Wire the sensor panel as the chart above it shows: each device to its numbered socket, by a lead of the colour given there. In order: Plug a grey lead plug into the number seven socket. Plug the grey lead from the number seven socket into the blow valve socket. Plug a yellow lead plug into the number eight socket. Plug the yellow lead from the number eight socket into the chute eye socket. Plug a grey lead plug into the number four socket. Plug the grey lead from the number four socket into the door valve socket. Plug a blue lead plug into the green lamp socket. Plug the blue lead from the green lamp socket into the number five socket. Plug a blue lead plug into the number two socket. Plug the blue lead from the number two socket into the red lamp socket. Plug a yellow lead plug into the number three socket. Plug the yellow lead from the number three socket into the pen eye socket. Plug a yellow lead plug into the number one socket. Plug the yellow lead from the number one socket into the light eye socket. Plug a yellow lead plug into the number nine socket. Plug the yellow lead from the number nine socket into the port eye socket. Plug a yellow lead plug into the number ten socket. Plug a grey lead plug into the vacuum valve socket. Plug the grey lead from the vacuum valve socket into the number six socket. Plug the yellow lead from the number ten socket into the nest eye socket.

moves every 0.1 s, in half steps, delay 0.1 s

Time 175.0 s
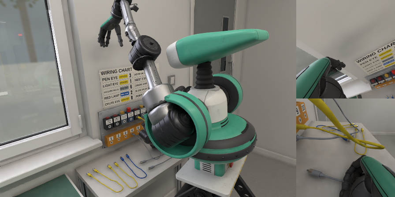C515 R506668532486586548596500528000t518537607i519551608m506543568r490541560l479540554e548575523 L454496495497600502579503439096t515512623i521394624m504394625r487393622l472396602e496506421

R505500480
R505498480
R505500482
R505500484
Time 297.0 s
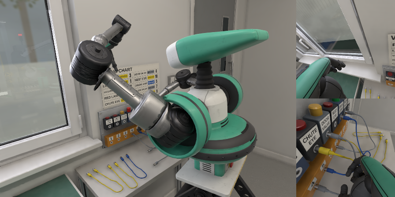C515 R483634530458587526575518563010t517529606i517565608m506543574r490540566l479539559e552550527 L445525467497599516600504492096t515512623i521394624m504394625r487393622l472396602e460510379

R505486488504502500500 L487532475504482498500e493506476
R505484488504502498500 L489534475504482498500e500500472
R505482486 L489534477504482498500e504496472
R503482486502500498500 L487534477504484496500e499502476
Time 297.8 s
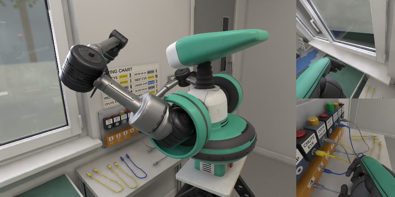C515 R484627525460586531577513563010t517529606i517565608m506543574r490540566l479539559e551547526 L440539457495597522598501519096t515512623i521394624m504394625r487393622l472396602e457513369

R503478490 L485534483504488500500
R503478488504500500500 L485534483504490500500
R505480488504500500500 L487536483504492502500
R505480490504502498500 L487536483502492502500
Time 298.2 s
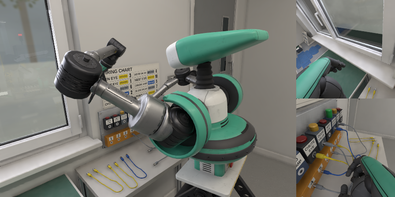C515 R485622522460585534577511562010t517529606i517565608m506543574r490540566l479539559e550545525 L436547454493597525596500527096t515512623i521394624m504394625r487393622l472396602e455516365

R505480490 L487538485502490502500
R504478492504502498500 L485538485504490502500
R504478492 L487538487504492500500
R504480492504502498500 L487536485504492500500
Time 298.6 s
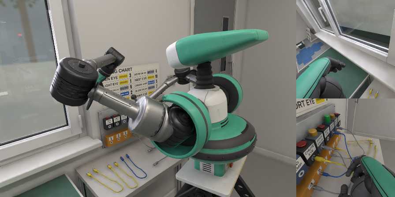C515 R486618521462585537578509562010t517529606i517565608m506543574r490540566l479539559e550543525 L433555451489596527594501533096t515512623i521394624m504394625r487393622l472396602e453520362

R506482492502504498500 L487536485504490502500
R506480492502508498500 L487536485504490502500e497510488
R506478496502510498500 L487538487502492502500
R506480496500510498500e494488494 L485538485502492502500
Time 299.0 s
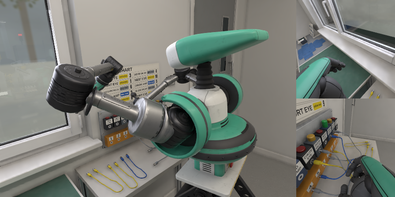C515 R488614519464584540581507559010t517529606i517565608m506543574r490540566l479539559e549541524 L430563448486595529592501540096t515512623i521394624m504394625r487393622l472396602e452523359

R506480496500512498500e494482492 L487540485504490502500
R506480496502512498500e493478490 L487540487504490502500
R508482496502512498500e493480490 L487542487504492500500
R508478498502512498500e495478490 L487538489504492502500
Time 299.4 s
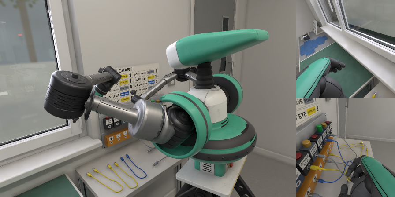C515 R489609519469585543585505552010t517529606i517565608m506543574r490540566l479539559e548538522 L427572445483594530589501546096t515512623i521394624m504394625r487393622l472396602e451527357

R510482501500512496500e497480490 L489540489504490502500
R508480500500512498500e499480490 L489538489504490502500
R508478500500512498500e499480490 L487538489504492502500
R510478501500512498500e499478490 L487538489504492502500
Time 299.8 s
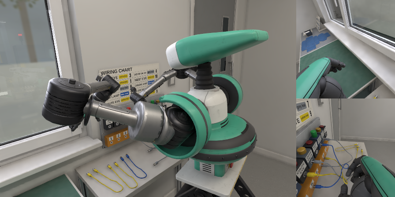C515 R491605519474585546590504544010t517529606i517565608m506543574r490540566l479539559e547533520 L424581442480593532586501552096t515512623i521394624m504394625r487393622l472396602e449530356

R510478501502512498500e499478490 L487540489504490500500
R510480503502510498500e499480490 L489540489502490500500
R510482505500510498500e501482490 L488536493502492502500e492522502
R508484504500510498500e500484492 L490532495504494502500
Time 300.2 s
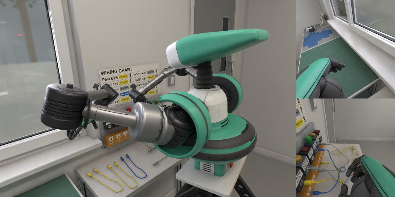C515 R494601519479585549593502536010t517529606i517565608m506543574r490540566l479539559e547529518 L421589440477592532582500557096t515512623i521394624m504394625r487393622l472396602e448533356

R506488502500508498500e500490494 L492528496502494500500
R506488502500506498500 L494520496502496502500
R506492502 L496516498502496502500
R502494502502502500500 L496508500
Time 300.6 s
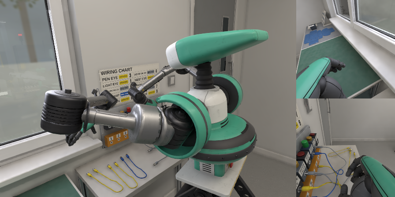C515 R495598520483585550595501531010t517529606i517565608m506543574r490540566l479539559e548526517 L419595439475591533580500560096t515512623i521394624m504394625r487393622l472396602e447537356

R502498502 L498506500
hold
hold
hold
B500497498
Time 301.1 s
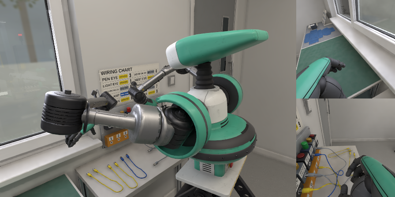C515 R495598520483584551595501531010t517529606i517565608m506543574r490540566l479539559e548526517 L419596439474591533579500561096t515512623i521394624m504394625r487393622l472396602e447537356

B499489494
B499478489
B499467483
B498458478
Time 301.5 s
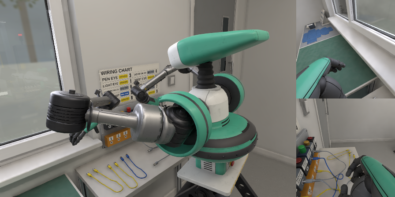C515 R501598525485584552596500528010t517529606i517565608m506543574r490540566l479539559e553526520 L423596446475591534581500559096t515512623i521394624m504394625r487393622l472396602e449537362

B497452474
R504500502 B497447472
B496445471
B496446471
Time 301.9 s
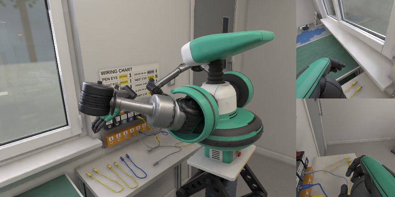C515 R525598546488584552598501521010t517529606i517565608m506543574r490540566l479539559e574526535 L441596474478591536585500553096t515512623i521394624m504394625r487393622l472396602e459537385

B497449472
B498453475
B498460479
B498470484
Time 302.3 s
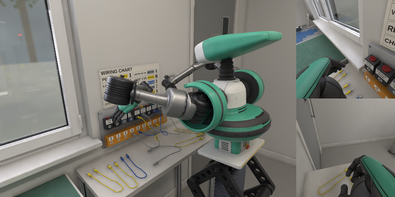C515 R551598564492585553599501513010t517529606i517565608m506543574r490540566l479539559e599526550 L461596499480591537589501546096t515512623i521394624m504394625r487393622l472396602e471537409

B499481489
hold
hold
hold
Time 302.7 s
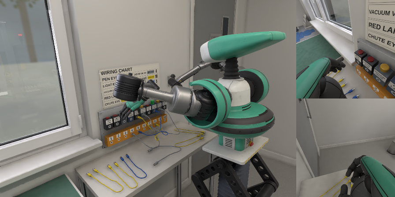C515 R559598569494585553599501510010t517529606i517565608m506543574r490540566l479539559e609526555 L468596506481591538590501543096t515512623i521394624m504394625r487393622l472396602e477537419

hold
hold
hold
hold
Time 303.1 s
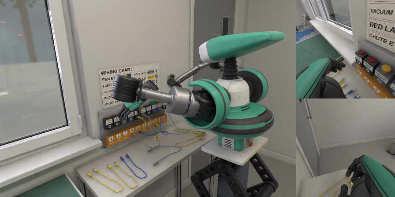C515 R558598569494584553599501510010t517529606i517565608m506543574r490540566l479539559e609526555 L467596506481591538590500543096t515512623i521394624m504394625r487393622l472396602e477537419

hold
hold
hold
hold
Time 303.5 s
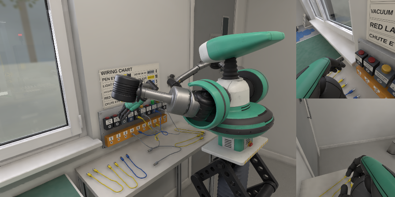C515 R558598569494584553599501510010t517529606i517565608m506543574r490540566l479539559e609526555 L467596506482591538590500543096t515512623i521394624m504394625r487393622l472396602e477537419

Li499500500m500507500r500502500
Li497500500m500533494r500520501l501508504
Li495500500m501556473r501552487l503537506
Li495500500m502551457r502563458l507561486
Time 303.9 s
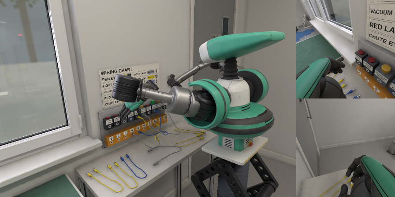C515 R558598569494584553599501510010t517529606i517565608m506543574r490540566l479539559e609526555 L467596506481591538590500543092t515512623i519394624m504416623r487406623l472400605e477537419

Lm501528460r502543447l506554460
Lr502515460l505528455
Lm501502492r501501486l501504473
Lm501501495r500500498l500500491
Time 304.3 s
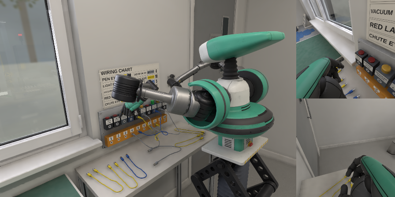C515 R558598569494584553599501510010t517529606i517565608m506543574r490540566l479539559e609526555 L467596506481591538590500543072t515512623i515395624m506456579r490460570l479462567e477537419

Lr500500498
Lm500500497l500500498
hold
Lr500500498l500500498
Ll500500498
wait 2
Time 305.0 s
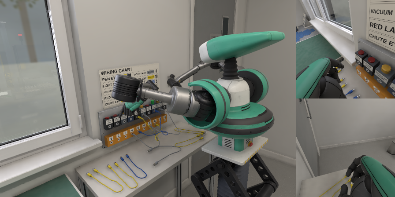C515 R558598569494584553599501510010t517529606i517565608m506543574r490540566l479539559e609526555 L467596506481591538590500543072t515512623i515395624m506456574r490460566l478461560e477537419

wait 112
L500506498t500496501i500510502
L498512496t500490501i500516501
L496520496t500489501i500516497
L494526496502500500500t500488500i500512491
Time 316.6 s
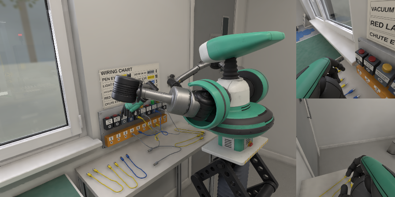C515 R558598569494584553599501510010t517529606i517565608m506543574r490540566l479539559e609526555 L466598505482591538590500543058t515505624i515408625m506456574r490460566l478461560e477538418

L494534496t500490495i501511483
L494542494502500502500t500488488i501510486
L492548494504500502500t500488484i501510492
L490554493t501490487i501510498
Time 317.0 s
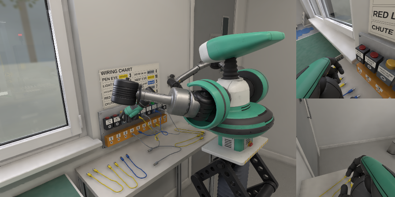C515 R558598569494584553599501510010t517529606i517565608m506543574r490540566l479539559e609526555 L465606504481590539590500544035t516490617i516423608m506456574r490460566l478461560e476541418

L492554494504500502500t501489493
L496556494t501490497i501505500
L496556494504500500500t501490499i500504500
L494556496504502500500t500497498i501505498m500500499r500499499l501499499e498516508
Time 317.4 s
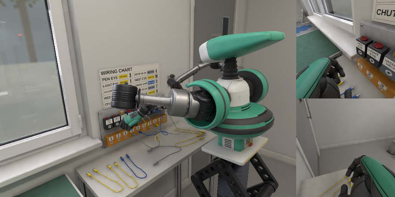C515 R558598569494584553599501510010t517529606i517565608m506543574r490540566l479539559e609526555 L464618503480589541590500543018t517477607i517432608m506456574r490460566l478461560e475546418

L492554498t500504500i500502500m500500501r500499500l501500500
L492552498502500502500t500501500m500500501
L494554498504500502500t501497500m500500501r500500501
L496554500t500496500
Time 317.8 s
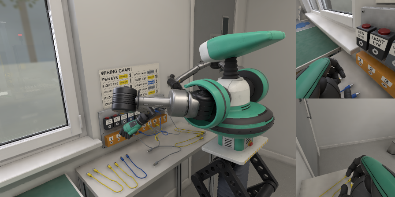C515 R558598569494584553599501510010t517529606i517565608m506543574r490540566l479539559e609526555 L462630503479588543590500543016t517476606i517434608m506457575r490459566l479461560e474550421

L496554500504500502500t500497499i501504499m500500499
L496552500t501491497i502510496m500500497r500500497l500500498
L496552502504500500500t500499500i500499500m500499500r499500500l500500499
L494552502m500500501r500500501
